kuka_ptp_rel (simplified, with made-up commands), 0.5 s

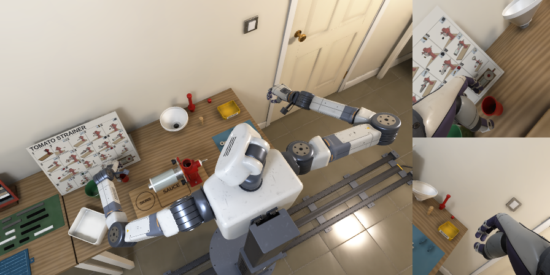R joints 80 101 -96 126 47 -21 40, 476 -397 1124, 37 8 -93, 91 19 38, 8, tips 15 35 125, 23 59 125, 6 59 125, -10 40 66, -22 39 60. L joints 22 52 -24 70 70 -46 -23, 577 475 894, 0 0 -100, -97 25 0, 72, tips 15 -4 125, 23 -90 126, 6 -91 125, -10 -40 66, -21 -39 60. Torso joints 840. Base. Camera -215 212 2270, 48 -16 -86, -43 -90 -7

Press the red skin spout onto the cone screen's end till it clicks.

R: PTP_REL {A1 -0.01, A2 0.08, A3 -0.02, A4 0.04, A5 -0.01, A6 0.05, A7 -0.01}
R: GRIP(8.7)
L: PTP_REL {A1 0.54, A2 -3.64, A3 -0.59, A4 -6.15, A5 0.85, A6 2.84, A7 -5.17}
L: GRIP(72.1)
